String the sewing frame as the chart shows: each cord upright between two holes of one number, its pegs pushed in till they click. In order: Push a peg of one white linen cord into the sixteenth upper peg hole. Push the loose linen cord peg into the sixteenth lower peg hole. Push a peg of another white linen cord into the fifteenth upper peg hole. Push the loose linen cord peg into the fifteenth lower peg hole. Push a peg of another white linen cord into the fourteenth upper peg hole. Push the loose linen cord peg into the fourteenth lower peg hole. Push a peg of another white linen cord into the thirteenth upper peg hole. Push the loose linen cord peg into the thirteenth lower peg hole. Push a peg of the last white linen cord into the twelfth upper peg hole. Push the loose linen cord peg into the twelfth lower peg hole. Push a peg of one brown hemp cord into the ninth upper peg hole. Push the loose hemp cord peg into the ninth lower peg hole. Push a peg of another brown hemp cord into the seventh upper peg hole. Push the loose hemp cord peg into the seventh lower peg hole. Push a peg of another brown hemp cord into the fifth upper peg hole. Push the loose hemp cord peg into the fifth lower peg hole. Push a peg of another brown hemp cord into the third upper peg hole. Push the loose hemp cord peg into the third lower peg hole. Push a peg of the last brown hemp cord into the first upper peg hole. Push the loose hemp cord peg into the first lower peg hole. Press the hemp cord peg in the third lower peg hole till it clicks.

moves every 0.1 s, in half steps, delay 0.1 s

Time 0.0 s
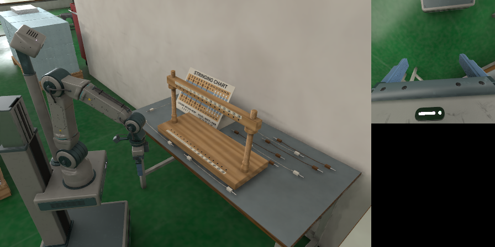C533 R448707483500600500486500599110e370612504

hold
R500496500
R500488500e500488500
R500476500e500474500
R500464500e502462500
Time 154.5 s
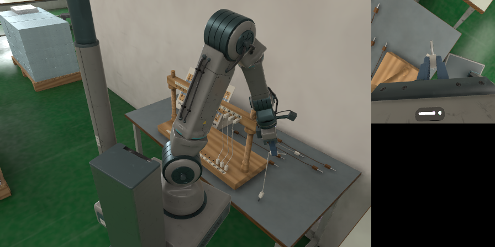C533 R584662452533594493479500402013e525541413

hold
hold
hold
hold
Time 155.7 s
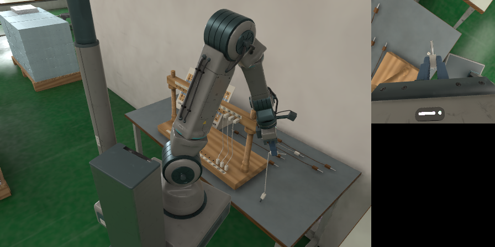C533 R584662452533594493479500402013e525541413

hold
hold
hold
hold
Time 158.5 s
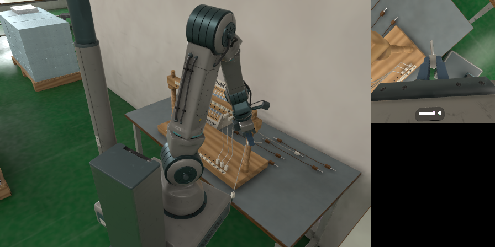C533 R561660467535594503508500400013e513538416

R442498553500472500500
R443498563500470500500
R445498569500470502500
R445498570500470502500
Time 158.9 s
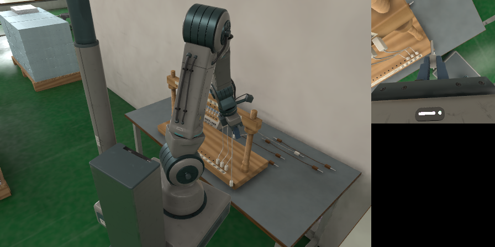C533 R550660478534594509526499404013e512538417

R447500568502472500500e527508521
R449502566502472500500e529510525
R455502561500474500500
R458502559500478500500
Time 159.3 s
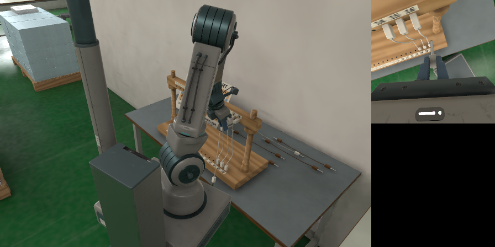C533 R538660493531594516548499412013e518540424

R464502556500480500500
R470502552500482502500
R477502547500484502500
R483502542502488500500
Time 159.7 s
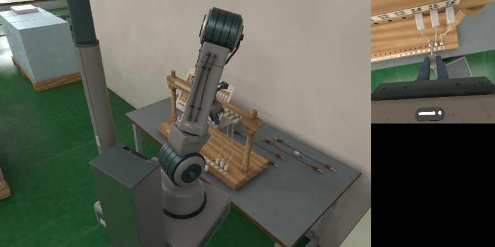C533 R532660504528594520559500419013e523543431

R488502538502490500500
R494502533500492500500
R501502526
R504502522500498500500
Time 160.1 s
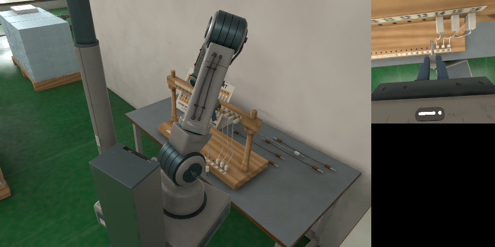C533 R530661512527594522563500423013e527546435

R508500519
R510500515
R509500511
R509500507
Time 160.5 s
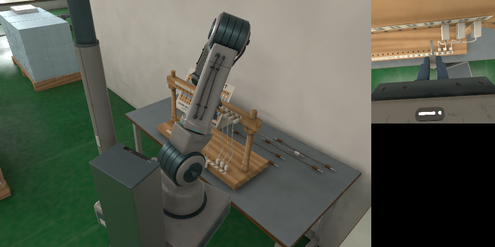C533 R532661515527594522563500423013e529547437

R509498505
R507498505
R505498506
hold
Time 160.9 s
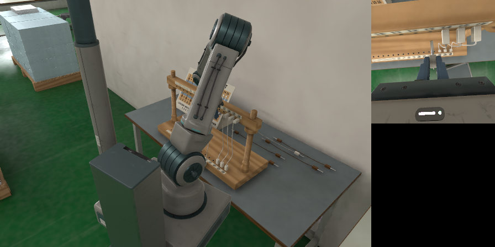C533 R533661516527594522564500423013e530548438

hold
hold
hold
R500500500500498500500
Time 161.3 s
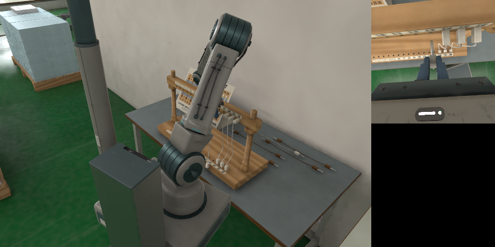C533 R533661516527594522564500423013e530548438

hold
hold
hold
hold
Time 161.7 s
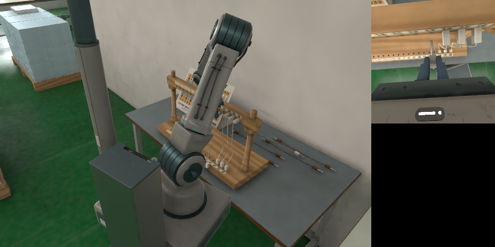C533 R533661516527594522564500423013e530548438

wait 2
R502500500
R506500501
R509500505500502500500
R509500505
R507500505
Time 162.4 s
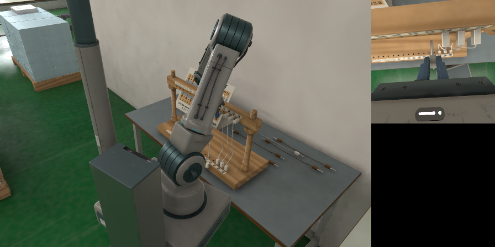C533 R534661517527594522564500423013e530548438

R507500505
R507500505
R507500505
R507500505
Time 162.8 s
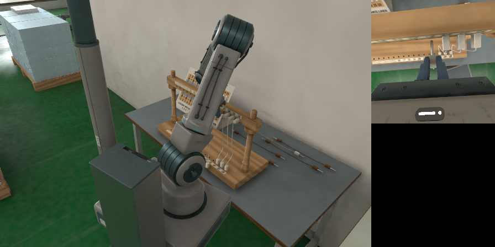C533 R536661518527594522564500423013e532549439

R507500505
R507500505
R507498505
R509500507
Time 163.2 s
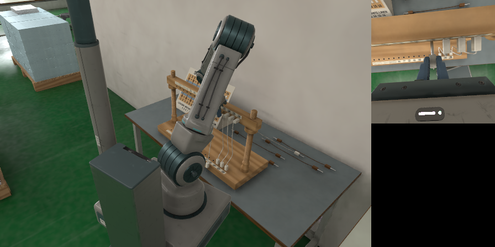C533 R536661519527594522564500423013e532550439

R511500509
R511502507
R511502507
R511502507
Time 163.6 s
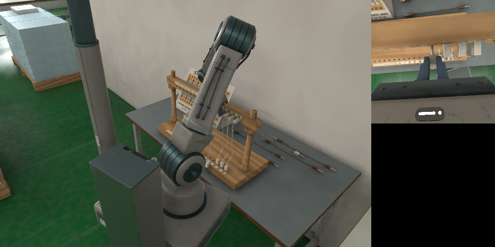C533 R538660520527594522564500423013e533550440

R513502507
R511502507
R509502507
R511502509
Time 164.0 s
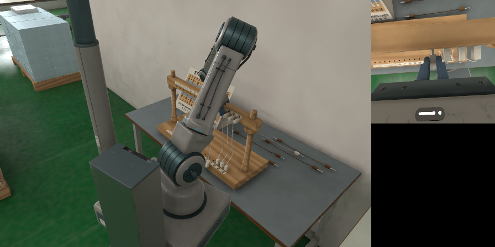C533 R540660522527594522564500423013e534551440

R513502509
R513502509
R513502509
R511502507
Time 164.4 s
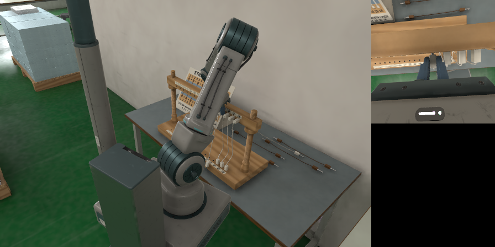C533 R541660523527594522564500423013e536552441

hold
R504502502
R502502500
R500502498
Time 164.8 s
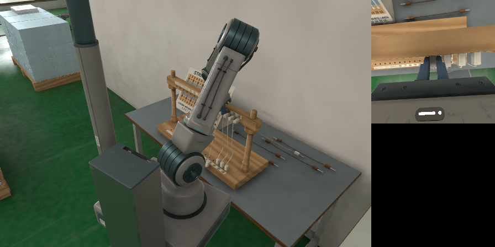C533 R542660523527594522564500423013e536552441

R498502496
R495502494
hold
R495502494
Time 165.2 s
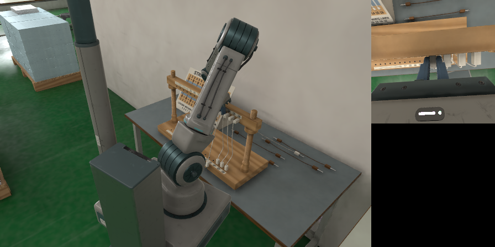C533 R542660523527594523564500423013e535552441

hold
hold
R498502496
R498502498
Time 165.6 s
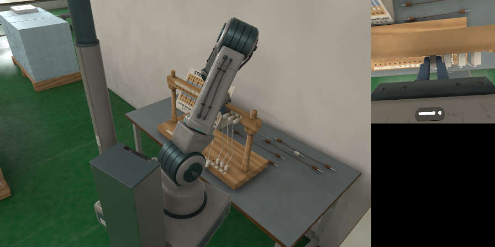C533 R542661523527593523564500423013e535552441

R500502500
Re510506501
hold
hold
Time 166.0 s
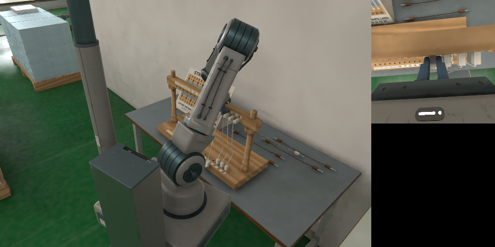C533 R542660523527594522564500423013e536552441

hold
R500502500500500500514
R498502498500500500507
R496498496
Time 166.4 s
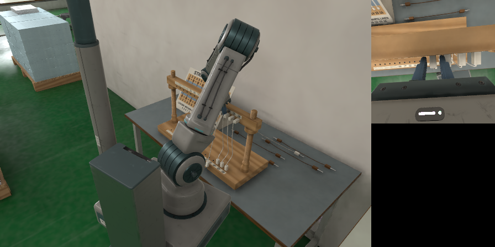C533 R542661523527594522564500423027e536552441

R495496494
R491492491
R484492486
R473494479502500498500
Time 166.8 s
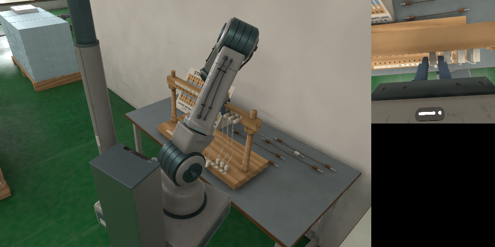C533 R540660521527594522564500423020e534551440

R467500476504500496500
R460514470504500496500
R460528468505500493500
R464542470505500493500
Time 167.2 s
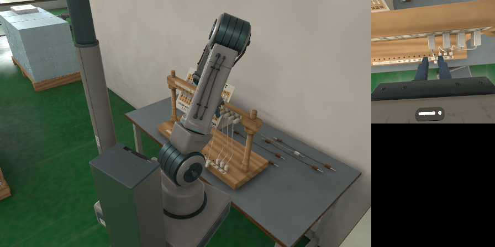C533 R533661516530592524563500423020e529548438

R469552473507500491500
R477562478507500491500
R484568484507500491500e508528553
R487570487509500489500e517540562
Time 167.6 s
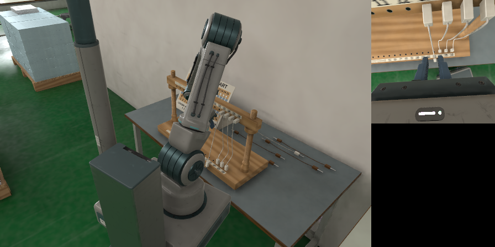C533 R527674511536588530564500423020e525550447

R487568489509500489500e518548568
R485568492511500489500e518556572
R487570491511500487500e519566578
R491572493513500487500e517578583
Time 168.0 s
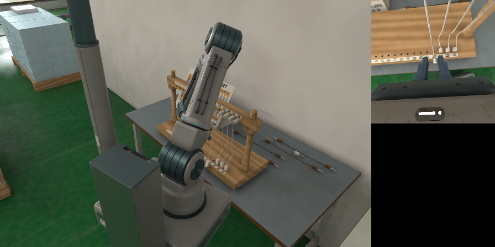C533 R525687509543583535564500423020e528558458

R493570495513500487500e511584581
R493568495512500485500e505590580
R493568495512500483500
R495566494514500482500
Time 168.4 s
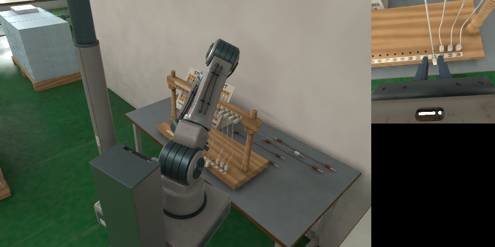C533 R523702508551575542564500423020e530576475

R495564494516500482500
R496560496516500480500
R498558496516500480500
R498552496516500482500
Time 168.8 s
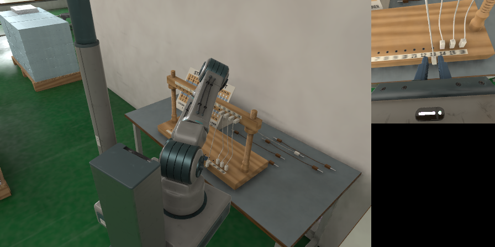C533 R522715507560562550564500423020e525597490

R497544494514500484500
R498532496509500487500e478566521
R498520498505500491500
hold
